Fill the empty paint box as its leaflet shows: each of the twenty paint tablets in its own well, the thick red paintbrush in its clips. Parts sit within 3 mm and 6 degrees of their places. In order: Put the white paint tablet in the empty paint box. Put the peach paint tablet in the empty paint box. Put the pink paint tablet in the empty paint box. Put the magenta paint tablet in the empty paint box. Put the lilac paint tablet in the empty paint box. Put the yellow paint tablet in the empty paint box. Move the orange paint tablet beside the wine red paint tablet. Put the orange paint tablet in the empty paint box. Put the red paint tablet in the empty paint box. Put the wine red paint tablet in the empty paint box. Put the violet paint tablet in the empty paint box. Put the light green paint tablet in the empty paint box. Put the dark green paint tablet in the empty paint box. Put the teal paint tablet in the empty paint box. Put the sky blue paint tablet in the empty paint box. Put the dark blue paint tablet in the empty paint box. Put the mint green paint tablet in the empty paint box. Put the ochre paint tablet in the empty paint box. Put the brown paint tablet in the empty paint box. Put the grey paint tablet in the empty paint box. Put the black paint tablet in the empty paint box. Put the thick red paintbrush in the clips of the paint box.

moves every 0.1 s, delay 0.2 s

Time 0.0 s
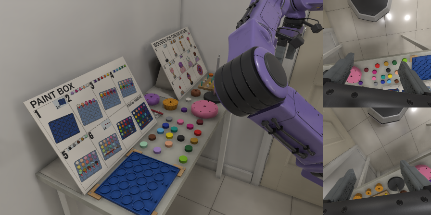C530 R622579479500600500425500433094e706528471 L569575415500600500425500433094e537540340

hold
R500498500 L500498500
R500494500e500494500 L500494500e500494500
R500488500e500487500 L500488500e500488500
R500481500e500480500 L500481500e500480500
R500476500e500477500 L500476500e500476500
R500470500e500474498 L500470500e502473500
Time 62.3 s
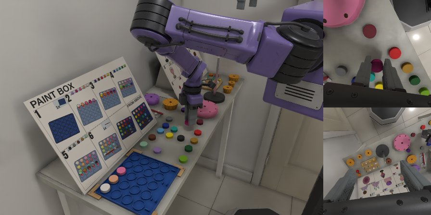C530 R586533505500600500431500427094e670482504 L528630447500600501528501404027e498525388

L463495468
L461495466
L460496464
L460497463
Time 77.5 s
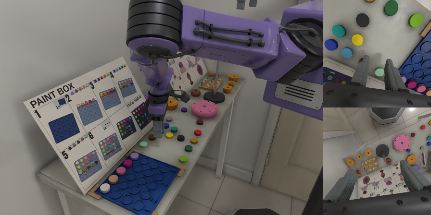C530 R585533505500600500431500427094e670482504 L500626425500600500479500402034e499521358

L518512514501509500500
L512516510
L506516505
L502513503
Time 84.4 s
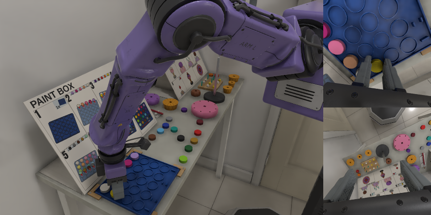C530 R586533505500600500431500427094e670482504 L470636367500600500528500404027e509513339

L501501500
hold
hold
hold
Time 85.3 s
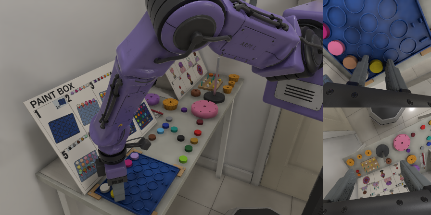C530 R585533505500600500431500427094e670482504 L471636367500600500528500404035e509513338

hold
R497501503 L500497500
R493502506500499500500e493503508 L500494500e501493504
R488503510500498500500e487507514 L500489500
R484504514501498500500e483510519 L500487500e504486506
R481506518501498500500e480511519 L501484500
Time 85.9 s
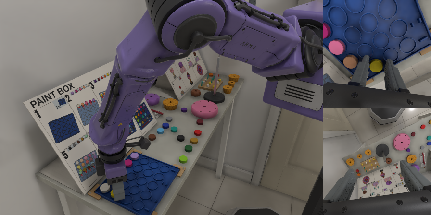C530 R584533506500600500432500427094e668482504 L471635367500600500529500404035e509512339

R479508521501498500497 L501485499e505484506
R479511525500497500507 L501487500
R479515529501497500496 L500490501500500500500e503489507
R479519533
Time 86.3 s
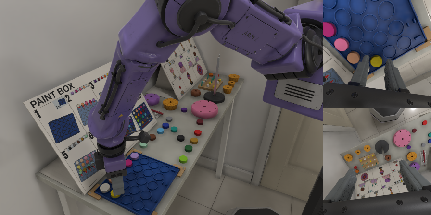C530 R578535512501600501434501425091e662486511 L471630367500600500528500404035e511506340

R480523536501498500497 L499497501
R481526539501497500500e480516515
R484529540501497500496
R488533542501497500500
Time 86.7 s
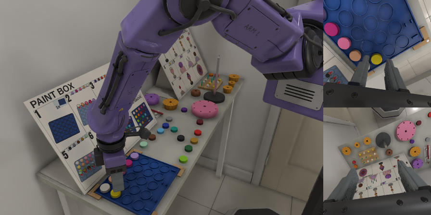C530 R570542523501600501436502423084e653489515 L471628368500600500528500404035e512504342

R492535543501497500497
R495538542501497500500e490524516
R498541541502497500496
R501543540502497500500
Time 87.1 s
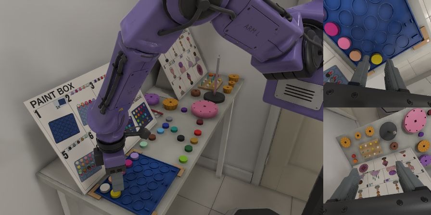C530 R565553538502600502439503421077e647496520 L471628368500600500528500404035e512504342

R503544540502497500496
R505545537501497501500
R506547534501497500497e496527512
R507547530501497500500
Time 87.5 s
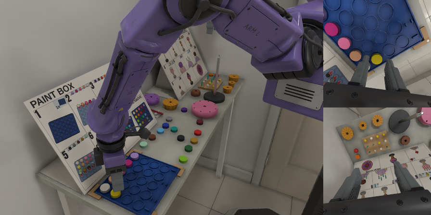C530 R565568553503600503442504418069e643505526 L471627368500600500528500404035e512504342

R507546528501497500496
R508544525502497500500
R509543522502497500497
R509541519e499522507
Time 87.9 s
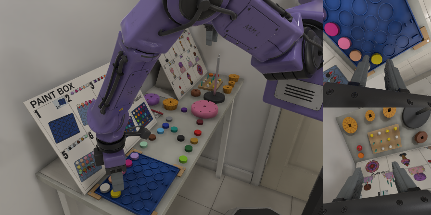C530 R567585564503600503446505416062e641514529 L471627368500600500528500404035e512504342

R509539517501498501500
R507537515501497501500
R506535513501497500500
R505530510
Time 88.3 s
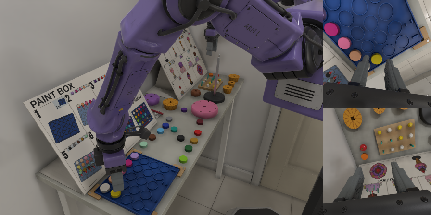C530 R570601571503600505448506415059e640522532 L471627368500600500528500404035e511504342

R504526508501498500500
R503520506501498500500
R503514503501498500500
R502508501
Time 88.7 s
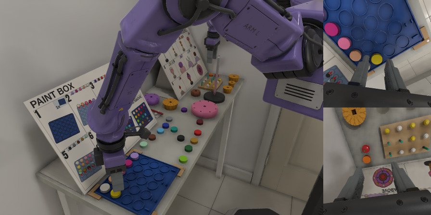C530 R572612576503600505451506413059e638528533 L471628368500600500528500404035e511504342

hold
hold
hold
R500502503
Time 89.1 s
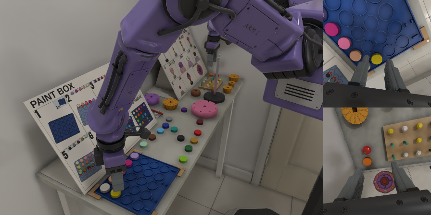C530 R573617576503600506452507412059e637529533 L471627368500600500528500404035e511504342

R500505506
R501510510
R502515512
R503521513
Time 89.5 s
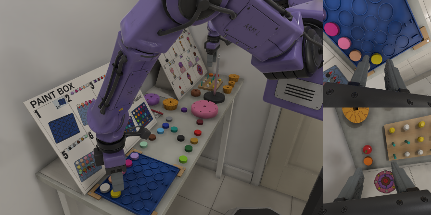C530 R573618578503600506452507412059e637530533 L471627368500600500528500404035e511504342

R503524512
R503527511e492522499
R502527508
R502527505
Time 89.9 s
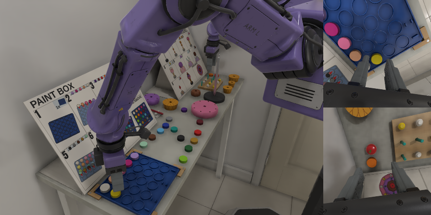C530 R574625582503600506452507412059e634536532 L471627368500600500528500404035e511504342

R501523503
R501519501
R500514500
R501508500
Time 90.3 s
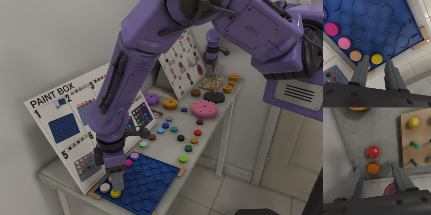C530 R574635584504600506452507412059e630543531 L471627368500600500528500404035e512504342

hold
hold
hold
R500500500500500500495
hold
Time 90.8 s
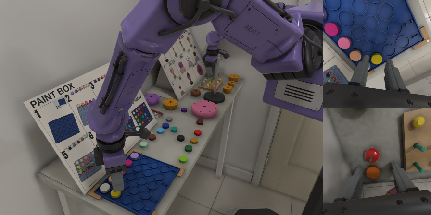C530 R575638584503600506452507412059e629545531 L471627368500600500528500404035e512504342

R500501500
R500501500500500500496
hold
hold
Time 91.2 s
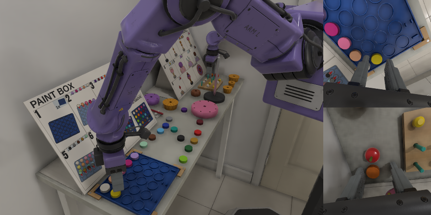C530 R575638584503600506452507412054e629545531 L471628368500600500528500404035e512504342

R500500500500500500495
hold
R500500500500500500495
hold
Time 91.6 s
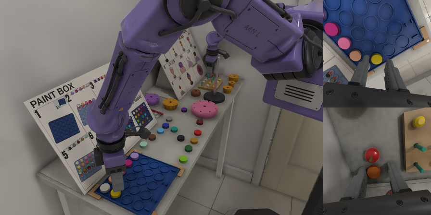C530 R575638584503600506452507412045e629546531 L471628368500600500528500404035e512504342

R500500500500500500495
hold
R500500500500500500495
hold
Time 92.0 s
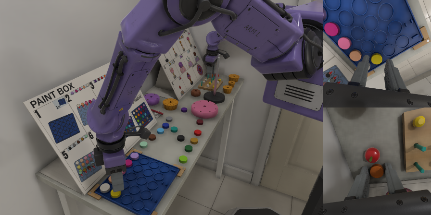C530 R575638584503600506452507412035e629546531 L471628368500600500528500404035e512504342

R500500500500500500495
hold
R500499500500500500495
hold
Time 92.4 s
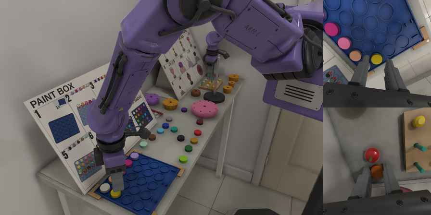C530 R574638584503600506452507412027e629546531 L471628368500600500528500404035e512504342

R500500500500500500495
R501500500
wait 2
R500500500
hold
R500499500
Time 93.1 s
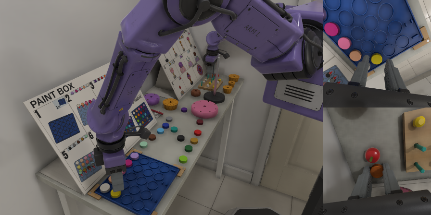C530 R575638584503600506452507412027e629545531 L471627368500600500528500404035e512504342

R500496500
R500492499
R499487499
R498483499
R498479499
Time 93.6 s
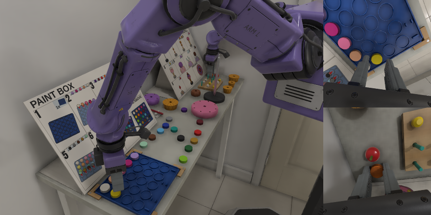C530 R574636584503600506452507412027e630545531 L471628368500600500528500404035e512504342

R498476498
R497472496e509485503
R496469494
R496466493
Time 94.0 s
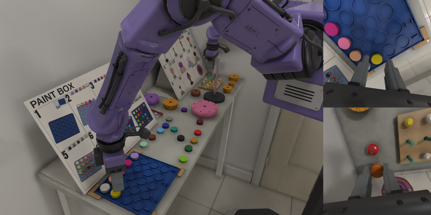C530 R574628584503600507452507412027e631540532 L471628368500600500528500404035e512504342

R495465490
R493463486
R490462482
R489463478
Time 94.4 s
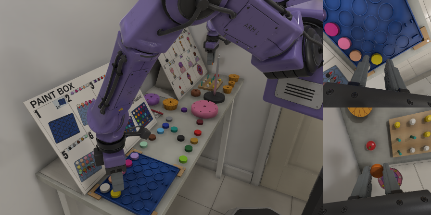C530 R572616581503600507452507412027e635533533 L471628368500600500528500404035e511504342

R487463475e504479496
R485465469
R483467465
R481469460
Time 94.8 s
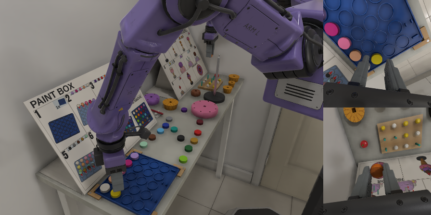C530 R568602572503600507452507413027e637524532 L471628368500600500528500404035e511504342

R479470457499500500500e495480493
R478473453
R478476451
R478481449499500500500
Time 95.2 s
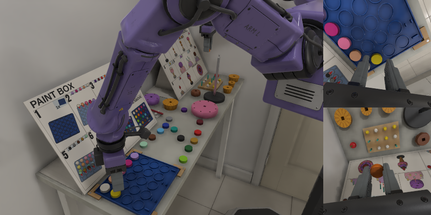C530 R561591558503600507452507413027e637516529 L471627368500600500528500404035e512504342

R477485447e485486489
R477490447
R477494447
R477498448499500501500
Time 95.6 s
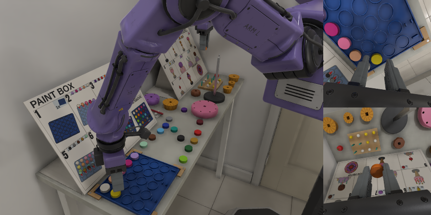C530 R552584539503600506452507413027e632509525 L471628368500600500528500404035e511504342

R477501447e478495487
R478503448
R479505448498499500500
R481508448
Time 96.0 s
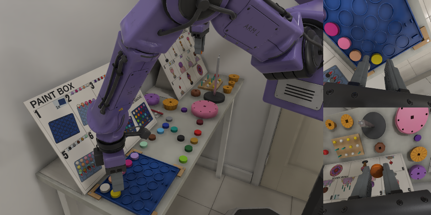C530 R543583517503600505452506413027e622505519 L471628367500600500528500404035e512504342

R483512448e475500483
R482516448499500501500
R481520449
R482524450e471509480
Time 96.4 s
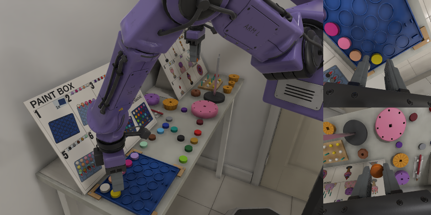C530 R537587501503600504453505412027e615504514 L471628368500600500528500404035e512504342

R485527452
R487529455
R488530459e475516480
R489533463
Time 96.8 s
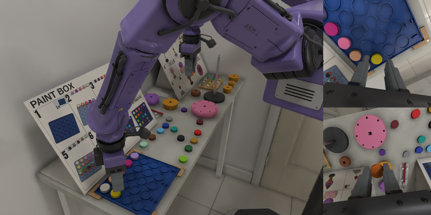C530 R531596482503600504452504412027e604507506 L471628368500600500528500404035e512504342

R490535465
R491537469
R493537472e482523482
R495536477
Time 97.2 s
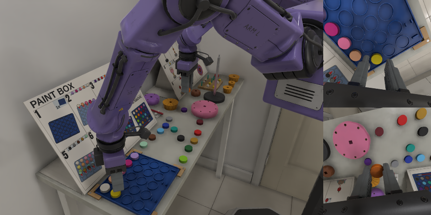C530 R527608468503600503453504412027e594514498 L471628368500600500528500404035e512504342

R497535482
R498533487
R498531490e491522492
R498528493e494524497
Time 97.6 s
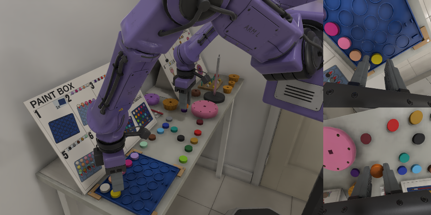C530 R525621460503600503452504412027e588522492 L471627368500600500528500404035e512504342

R499526496e497526502
R500524499
R501520500
R501516500 L501499500
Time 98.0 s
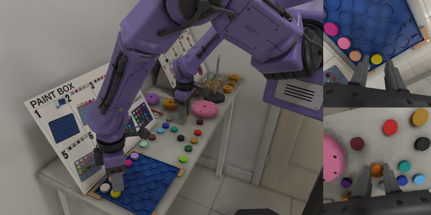C530 R524632457502600503452504412027e585531490 L471628367500600500528500404035e512504342

R501511499
R501507500
hold
hold
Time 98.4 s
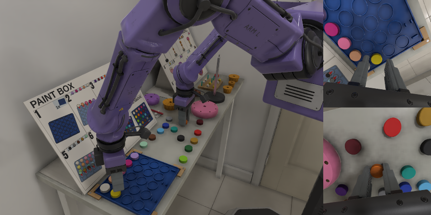C530 R524637457502600503452504412027e585535489 L471627367500600500528500404035e512504342

R500500501
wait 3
R500500500500500500515
R500500500500500500511
hold
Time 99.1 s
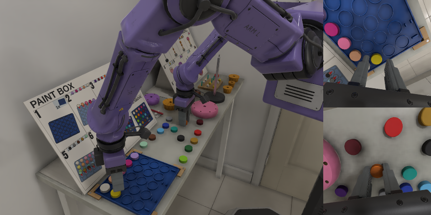C530 R524638458502600503452504412027e585536489 L471627367500600500528500404035e512504342

hold
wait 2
R501495501
R501489501
R500482502e504489507
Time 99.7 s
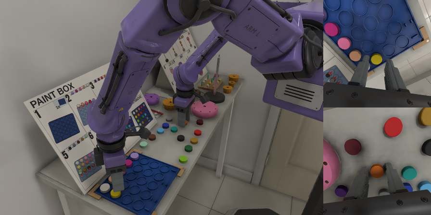C530 R524638457502600503452504412038e585536489 L471627367500600500528500404035e512504342

R501477502
R502472501
R503467501
R504460502
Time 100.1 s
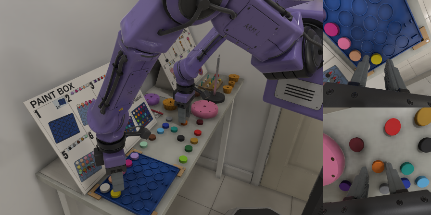C530 R525632458502600503453504412038e586532491 L471627367500600500528500404035e511503342

R505455503500500500503e512471510
R508452506
R512450508500498500503
R515449511500497500500e522468516
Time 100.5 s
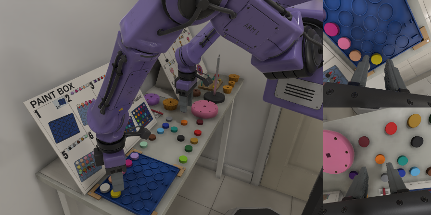C530 R526616459501600503453504412041e590519494 L471628367500600500528500404035e512504342

R518448513499497499503
R522449516499497499500
R525450519499496499503e534472521
R529453520499495499500
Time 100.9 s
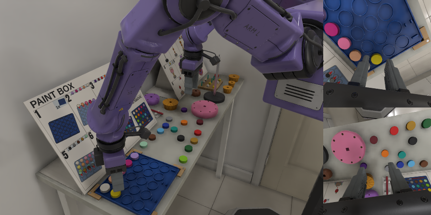C530 R531600462501600503455503411047e596510499 L471627367500600500528500404035e512504342

R531456521499495499503
R534460524500495499500e542480521
R537465527500495500503
R539471529500495499500
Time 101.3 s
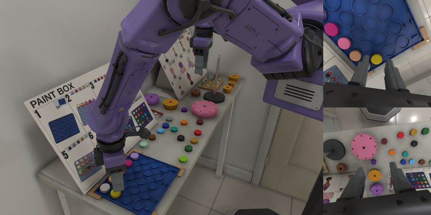C530 R541582469500600502460502408053e610500507 L471627368500600500528500404035e512504342

R539475528499495499504e547494521
R537481528499495499500
R535485527499495499500
R533489526500496499500e540505515
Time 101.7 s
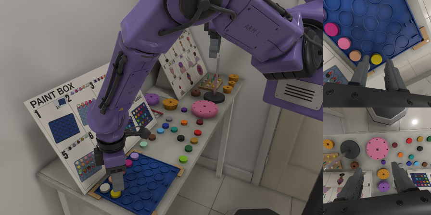C530 R554571479500600502466502406060e627495514 L471627368500600500528500404035e512504342

R530490524500496499500
R527493521500496499500
R524496519499496499500
R519499515499496499500
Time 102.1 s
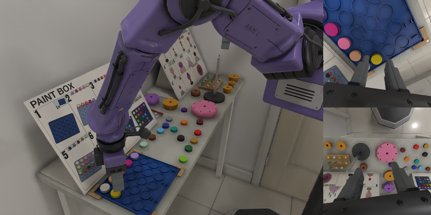C530 R566566488499600501471501404060e643497520 L471627368500600500528500404035e512504342

R514499511
R508500506500498500500
hold
hold
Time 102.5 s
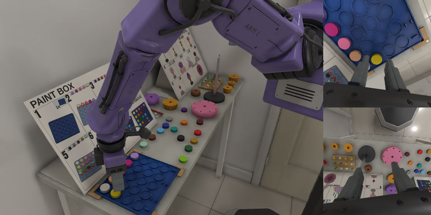C530 R574565494500600500476500403060e652499523 L471627368500600500528500404035e512504342

hold
L501497502
L503494505
L507492511
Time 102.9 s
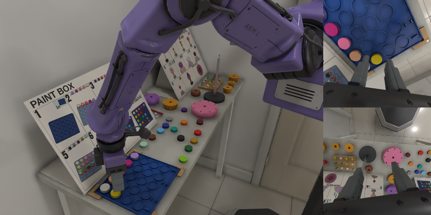C530 R574565494500600500477500403060e653499523 L471627367500600500528500404035e512504342

L511494517
L515496522
L518499526
L520499530e497491523
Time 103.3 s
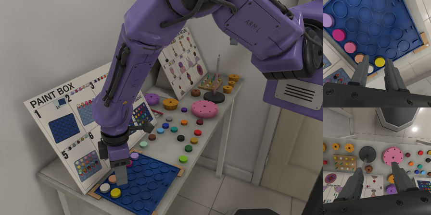C530 R574565494500600500477500403060e653499523 L474625372500600500528500404035e512501344

L522500533
L523500537
L525500542
L526500545e495493537
